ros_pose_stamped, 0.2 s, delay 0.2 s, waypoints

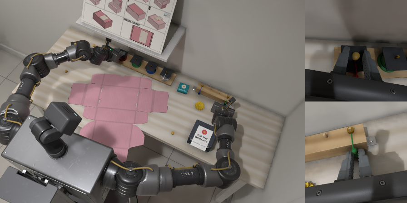R 688 -529 803, 76 -6 -64, -7 -100 0, 12. L 766 119 852, 77 -22 -60, -28 -96 1, 28. Camera -146 -412 2138, 46 16 -87, 38 -93 3
right_pose: {position: {x: 0.6877, y: -0.5288, z: 0.8027}, orientation: {x: 0.906, y: -0.034, z: 0.421, w: 0.015}}
right_gripper: {position: 0.0117}
left_pose: {position: {x: 0.7656, y: 0.1190, z: 0.8523}, orientation: {x: 0.887, y: -0.123, z: 0.441, w: 0.065}}
left_gripper: {position: 0.0280}

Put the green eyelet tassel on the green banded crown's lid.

right_pose: {position: {x: 0.6875, y: -0.5291, z: 0.8034}, orientation: {x: 0.906, y: -0.031, z: 0.422, w: 0.014}}
right_gripper: {position: 0.0000}
left_pose: {position: {x: 0.7659, y: 0.1189, z: 0.8530}, orientation: {x: 0.885, y: -0.129, z: 0.444, w: 0.064}}
